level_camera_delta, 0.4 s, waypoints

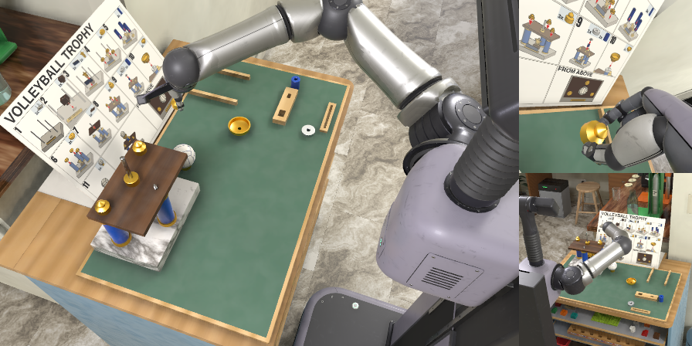R -185 714 684, 0 100 0, -33 0 94, 12, tips 12 22 105, 13 56 105, 5 37 54, -8 36 48. Base. Camera 866, 0 83 56, 100 1 0

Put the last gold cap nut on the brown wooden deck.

R522459461500466500488t501506499i500495499m500500500r500499501 B500500500
